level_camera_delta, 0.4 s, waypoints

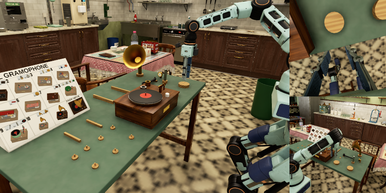R 260 372 1116, 1 100 0, 52 0 85, 45. Base. Camera 530, 1 42 91, 100 -3 0

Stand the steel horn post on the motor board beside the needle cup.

R500499499500501501500 B577434500
